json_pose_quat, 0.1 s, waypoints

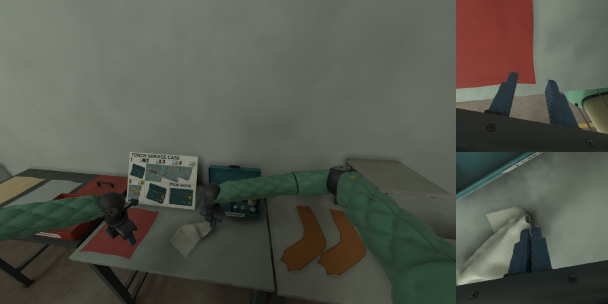R 636 53 32, 2 4 -100, -39 -92 -4, 3. L 548 397 78, 0 0 -100, -49 -87 0, 38. Camera 154 0 714, 87 -4 -49, -5 -100 0
{"right": {"position": [0.636, 0.053, 0.032], "rotation": [0.020, -0.980, 0.197, -0.006], "gripper": 0.003}, "left": {"position": [0.548, 0.397, 0.078], "rotation": [0.002, 0.967, -0.253, 0.000], "gripper": 0.038}}

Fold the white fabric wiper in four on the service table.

{"right": {"position": [0.638, 0.051, 0.033], "rotation": [0.018, -0.990, 0.141, -0.004], "gripper": 0.005}, "left": {"position": [0.548, 0.373, 0.079], "rotation": [0.002, 0.957, -0.291, 0.000], "gripper": 0.037}}
